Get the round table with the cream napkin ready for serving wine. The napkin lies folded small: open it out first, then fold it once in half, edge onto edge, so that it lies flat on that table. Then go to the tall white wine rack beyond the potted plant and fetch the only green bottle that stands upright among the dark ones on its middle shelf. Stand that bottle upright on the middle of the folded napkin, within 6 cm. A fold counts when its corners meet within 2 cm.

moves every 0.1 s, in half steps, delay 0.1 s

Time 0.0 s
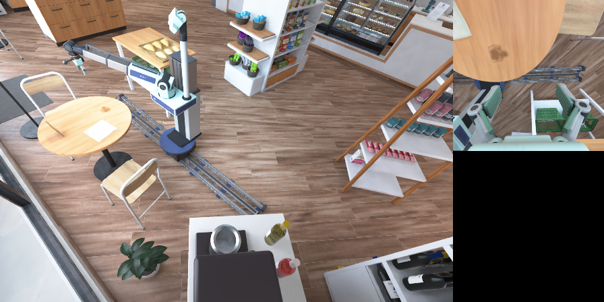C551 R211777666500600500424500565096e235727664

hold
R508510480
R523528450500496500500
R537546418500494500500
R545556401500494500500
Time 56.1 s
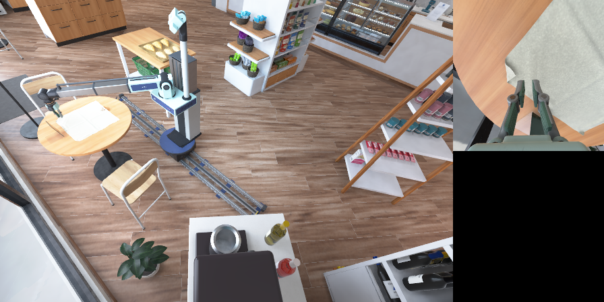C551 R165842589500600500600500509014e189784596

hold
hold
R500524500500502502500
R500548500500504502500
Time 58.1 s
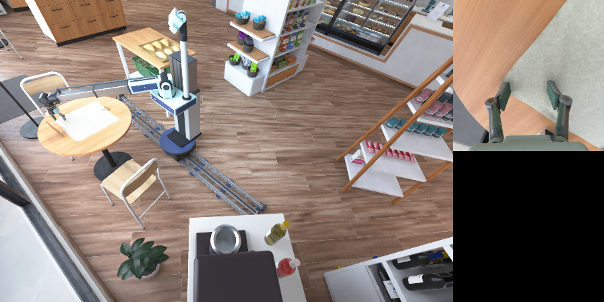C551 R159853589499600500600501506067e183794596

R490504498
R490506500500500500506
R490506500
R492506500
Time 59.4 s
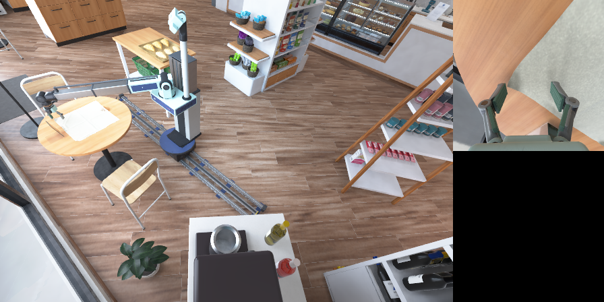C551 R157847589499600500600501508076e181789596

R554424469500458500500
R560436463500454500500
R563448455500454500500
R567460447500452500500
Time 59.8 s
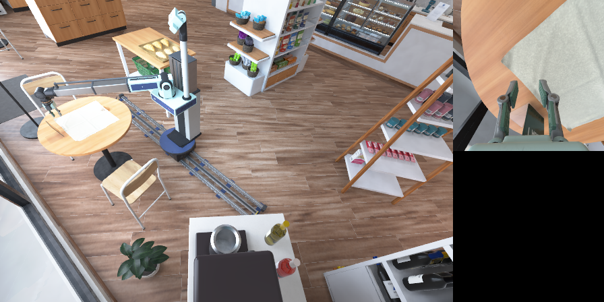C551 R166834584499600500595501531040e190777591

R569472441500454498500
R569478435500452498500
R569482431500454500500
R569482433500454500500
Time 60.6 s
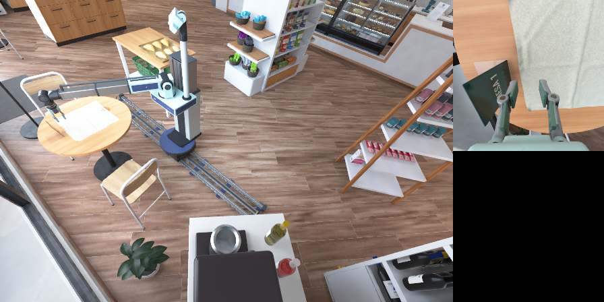C551 R188825563500600500566500575040e211769574

hold
hold
R500500500
R514500514
R542502540
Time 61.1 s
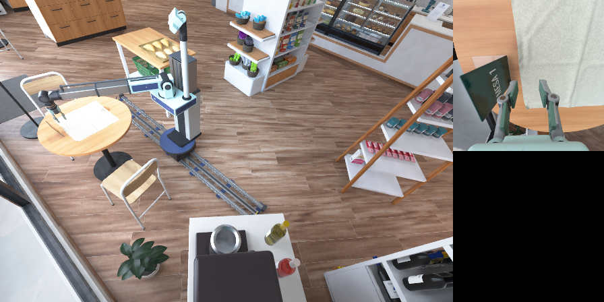C551 R189825562500600500565500576040e212769573

R569502567
R589502583
R597504589
R599504593
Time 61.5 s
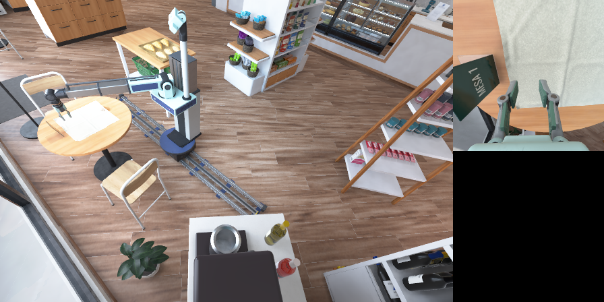C551 R198825571500600500565500576040e221769581

R601504593
R601504593
R601504593
R599504593
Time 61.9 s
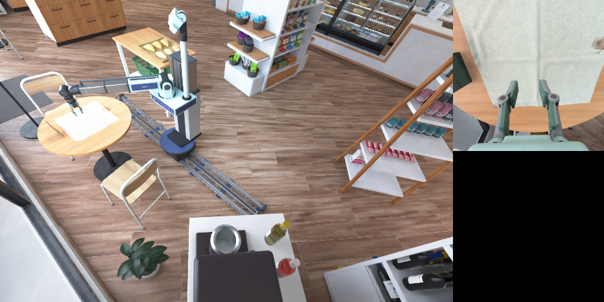C551 R216826587500600500565500576040e239770596

R599504593
R599504595
R601504593
R599504591
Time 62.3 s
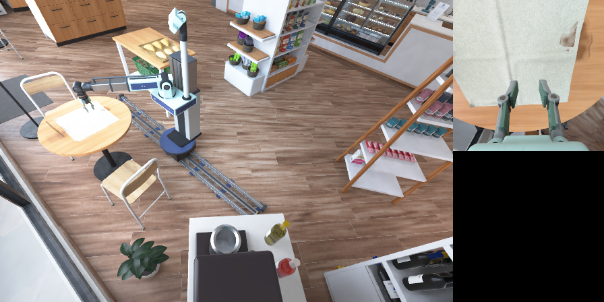C551 R233827603500600499565500576040e256771611

R591504585
R581502577
R561502557
R536500532
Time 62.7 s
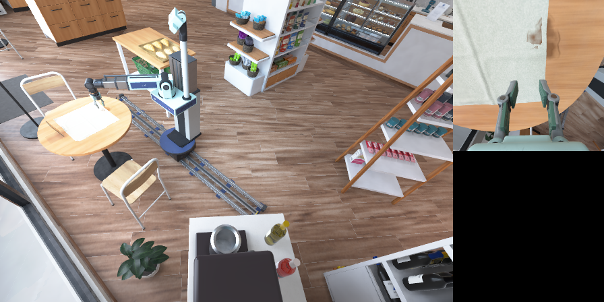C551 R249827618500600499565500576040e273771624

hold
hold
hold
R500532502
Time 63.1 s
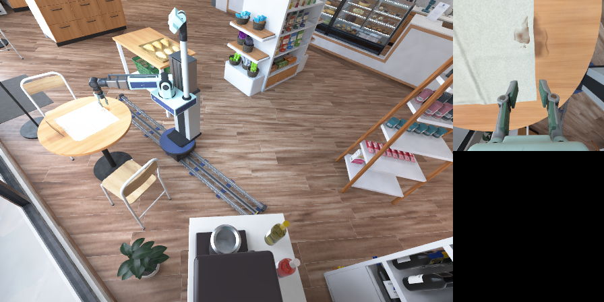C551 R253827622500600500565500576040e277771628

R502564502500498500500
R504588504500496500500
R504592504
R504584504
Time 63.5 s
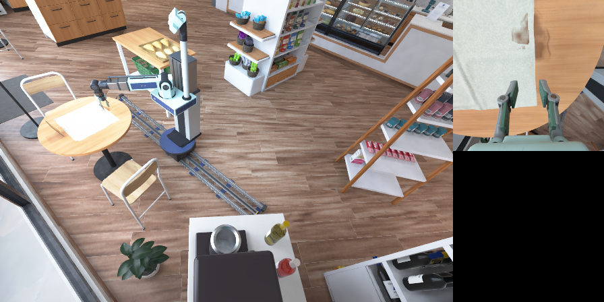C551 R253836623501600500564500577040e277778628

R502574502
R502558500
R500544500
R500528500
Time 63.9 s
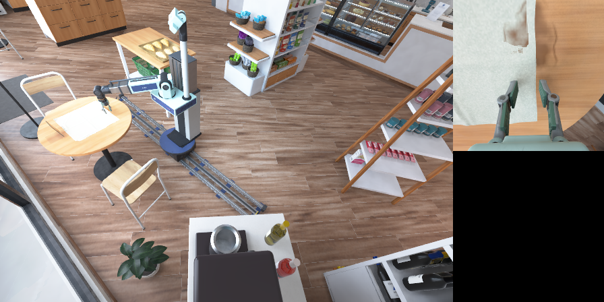C551 R254849623500600500563500577040e278789629

hold
hold
hold
R498502498502500500491
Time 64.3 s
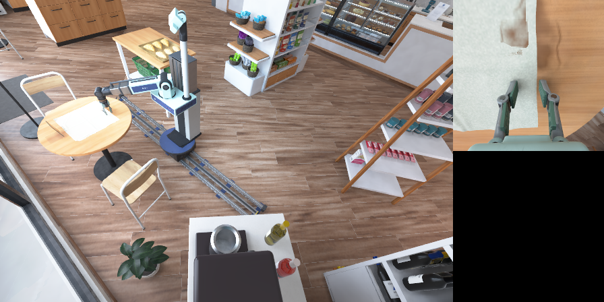C551 R254852623500600499563500577040e278792629

R494500494502500500482
R492500490
R492500490
R494502494500498498497
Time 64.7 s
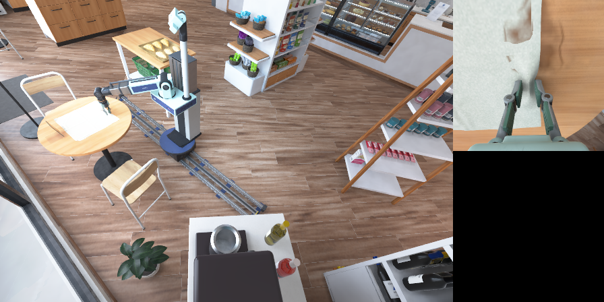C551 R253852622500600500563500577022e277792627

R496502496
hold
hold
hold
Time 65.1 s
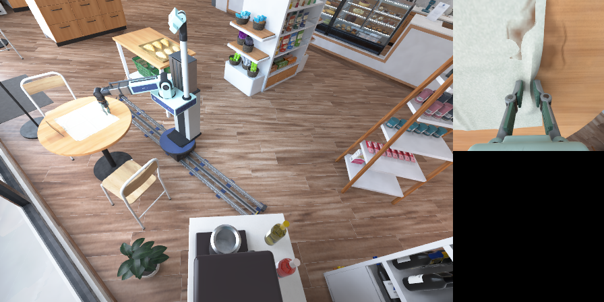C551 R252852621500600500563500578020e276792627

hold
R498502496502500500490
R494502492502500500490
R492502490500500500490
R492502490
R494502492500500500495
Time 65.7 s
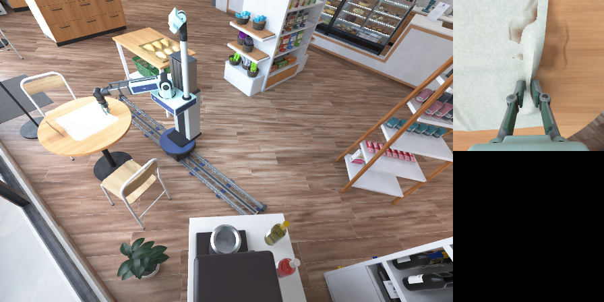C551 R252852621500600500563500578011e276792626

hold
hold
R500502500500500500495
hold
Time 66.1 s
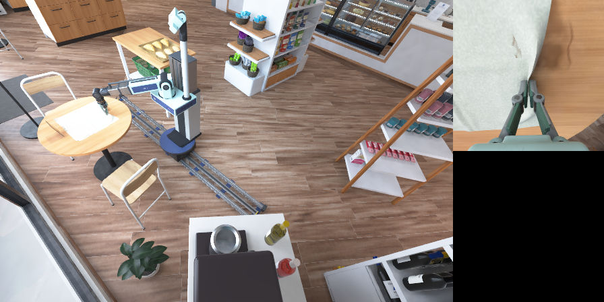C551 R251852620500600500563500578002e275792625

hold
hold
R500498500
R498484496
R496466494
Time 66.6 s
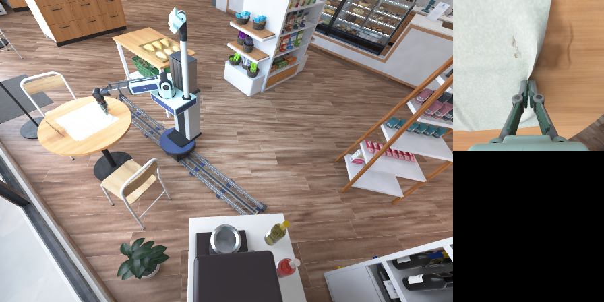C551 R251852620500600500563500578002e275792625

R492446490
R488434486
R484432482
R484438480
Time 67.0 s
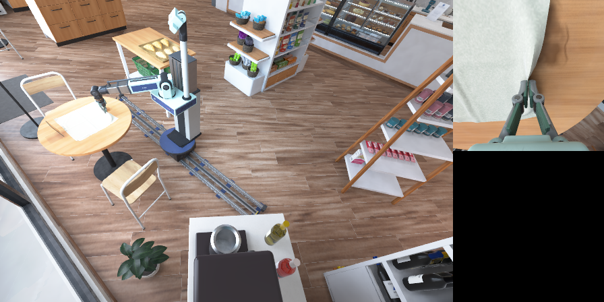C551 R250843618500600500563500578002e273783623

R488458486
R494478492
hold
hold
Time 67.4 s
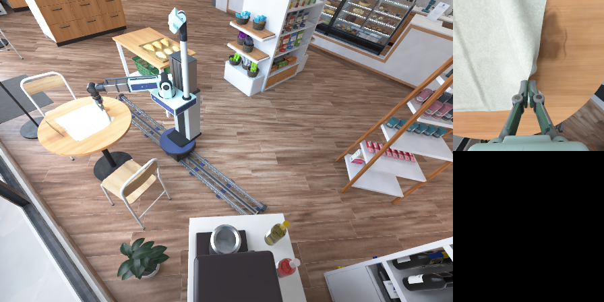C551 R248836616500600500563500578002e272778622

hold
R482472480
R464442458
R447424435
R439426423
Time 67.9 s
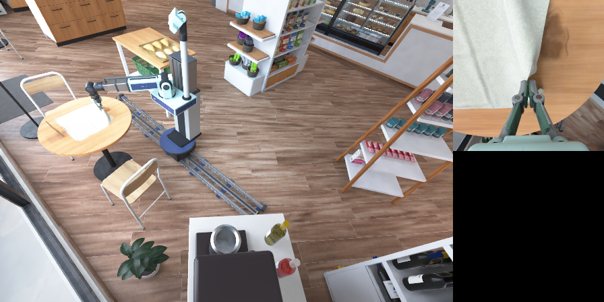C551 R244830611500600500563500578002e267772617

R431438413
R425450407
R421466403
R421480403
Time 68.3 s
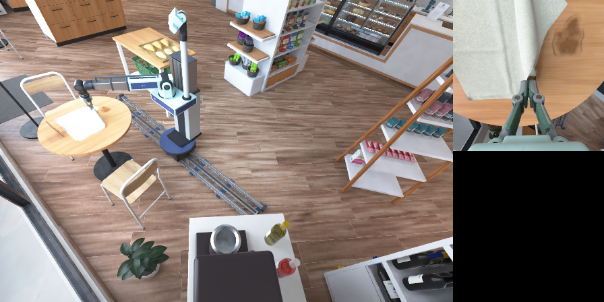C551 R234821599500600501563500578002e258765607

R427494407
R437502419
R457504445
hold
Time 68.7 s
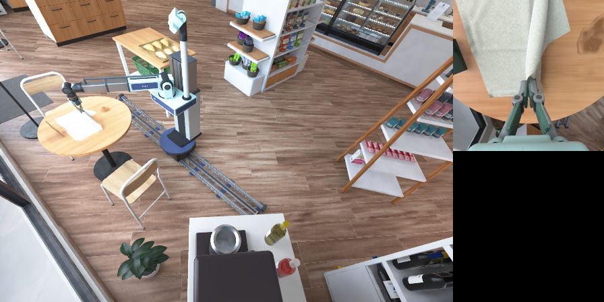C551 R221818583500600501563499578002e244763592

hold
hold
hold
hold
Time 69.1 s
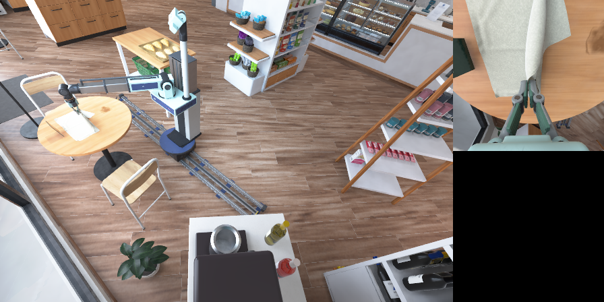C551 R219819580500600500563500578002e242764589

hold
hold
hold
hold
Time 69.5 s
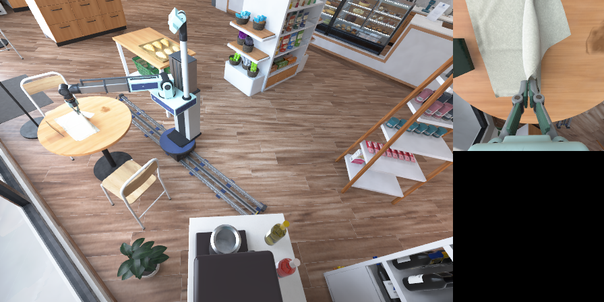C551 R219819580500600500563500578002e242764589

hold
hold
hold
hold
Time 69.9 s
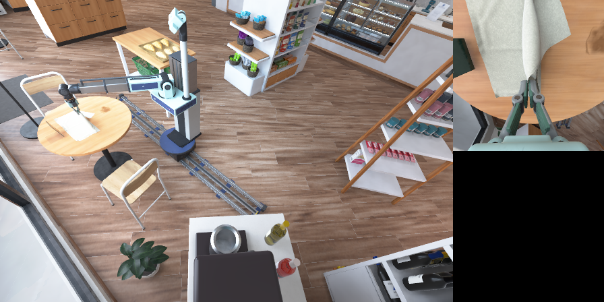C551 R219819580500600500563500578002e242764589

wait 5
R476514472
R453530441
R435552419
R431566415
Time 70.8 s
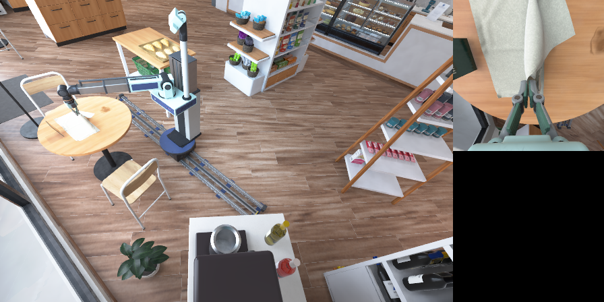C551 R214822574500600500563500578002e235767582

R439580421
R445594431
R459598448
R470594464
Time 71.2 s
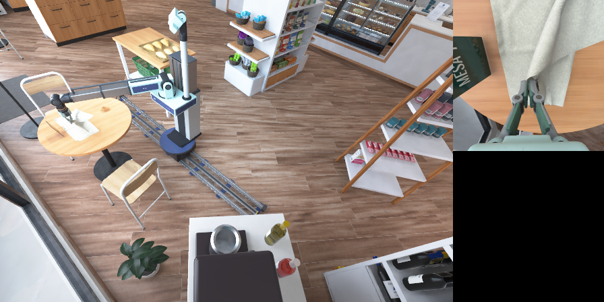C551 R205834562500600501563499578002e227776573

R482582478
R490568488
R496544494
hold
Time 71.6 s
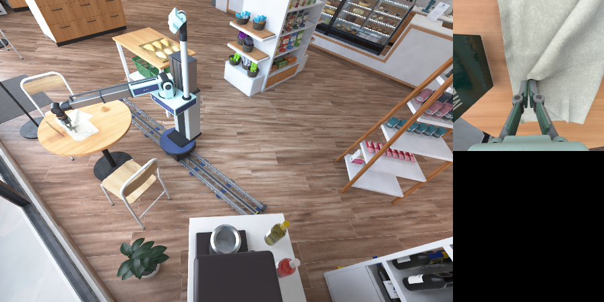C551 R200850557500600500563500578002e223791568

hold
hold
R496500496500500500514
R492498492500500500522
